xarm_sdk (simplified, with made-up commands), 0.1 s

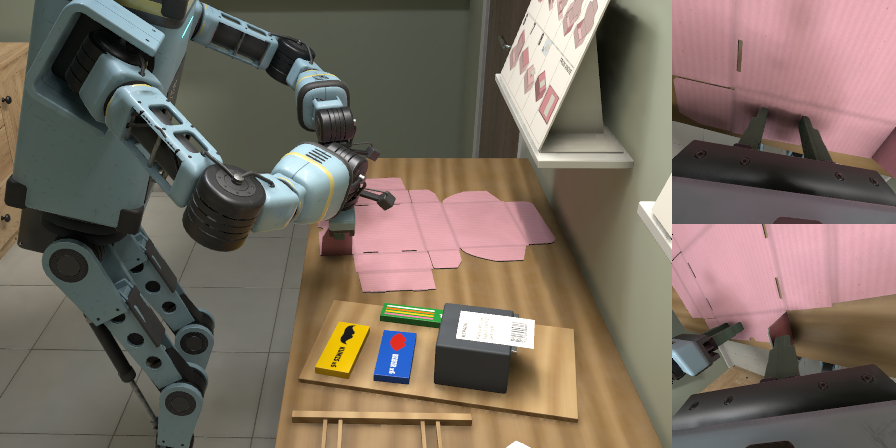R 411 -139 65, 0 49 -87, 0 -87 -49, 0. L 413 43 15, 1 0 -100, 1 -100 0, 44. Base. Camera 343 -1471 770, 4 89 -46, 100 -5 -1
right.set_servo_cartesian([410.7, -139.4, 65.0, -150.4, 0.2, -0.2])
right.set_gripper_position(0)
left.set_servo_cartesian([413.1, 42.7, 14.6, 180.0, -0.3, 0.3])
left.set_gripper_position(340)
base.move(0.0, 0.0, 0.0)

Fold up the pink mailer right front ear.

right.set_servo_cartesian([412.4, -110.9, 63.0, -150.2, 0.1, -0.1])
left.set_servo_cartesian([413.2, 43.0, -0.2, 179.9, -0.3, 0.3])
left.set_gripper_position(337)
